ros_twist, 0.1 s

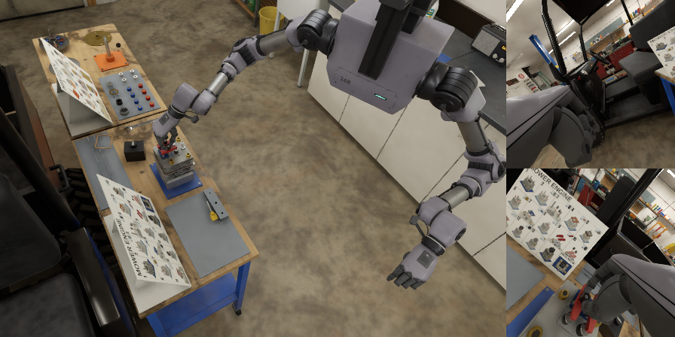R 431 -553 218, -1 0 -100, 94 -34 -1, 2, tips 14 34 124, 21 58 125, 5 44 64, -12 42 57, -28 40 52. L 436 359 280, 32 -14 -94, -94 9 -34, 0, tips 21 -44 80, 20 -47 125, 5 -44 74, -11 -40 66, -27 -37 60. Base. Camera 1036 167 1256, -55 -30 -78, -57 81 9

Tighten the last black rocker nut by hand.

right_twist: {linear: {x: -0.004, y: 0.000, z: 0.002}, angular: {x: 0.03, y: 0.00, z: -1.03}}
right_gripper: {position: 0.000}
right_thumb: {thumb_x: 0.000, thumb_y: 0.000, thumb_z: 0.000}
right_index: {index_x: 0.000, index_y: 0.000, index_z: 0.000}
right_middle: {middle_x: 0.000, middle_y: 0.000, middle_z: 0.000}
right_ring: {ring_x: 0.000, ring_y: 0.000, ring_z: 0.000}
right_little: {little_x: 0.000, little_y: 0.000, little_z: 0.000}
left_twist: {linear: {x: 0.000, y: 0.000, z: 0.000}, angular: {x: 0.00, y: 0.00, z: 0.00}}
left_gripper: {position: 0.000}
left_thumb: {thumb_x: 0.000, thumb_y: 0.000, thumb_z: 0.000}
left_index: {index_x: 0.000, index_y: 0.000, index_z: 0.000}
left_middle: {middle_x: 0.000, middle_y: 0.000, middle_z: 0.000}
left_ring: {ring_x: 0.000, ring_y: 0.000, ring_z: 0.000}
left_little: {little_x: 0.000, little_y: 0.000, little_z: 0.000}
cmd_vel: {linear: {x: 0.000, y: 0.000}, angular: {z: 0.00}}
